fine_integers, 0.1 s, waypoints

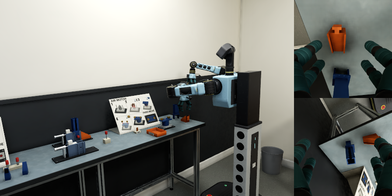R 549 -135 292, 3 13 -99, -90 43 2, 101, tips 19 -59 132, 19 58 133, -19 58 133, -19 -58 133. L 450 69 117, -1 0 -100, 17 99 0, 66, tips 19 41 131, 19 -41 131, -19 -40 131, -19 40 131. Base. Camera -897 1587 579, 77 -62 -17, -63 -77 -4
54916,-13481,29211,-16200,25751,1342,10057,1857,-5905,13193,1857,5772,13287,-1857,5775,13285,-1857,-5776,13285,44951,6901,11729,-2637,-31231,25,6555,1856,4124,13107,1857,-4050,13141,-1857,-3989,13126,-1857,4011,13125,0,0,0

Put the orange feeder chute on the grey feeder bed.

55065,-12899,28554,-17605,24393,1494,10146,1857,-6139,13143,1857,6261,13138,-1857,6264,13136,-1857,-6266,13136,45234,6202,10664,-2581,-31329,-24,6288,1856,4322,13102,1857,-4201,13137,-1857,-4218,13122,-1857,4316,13112,-10,-48,4
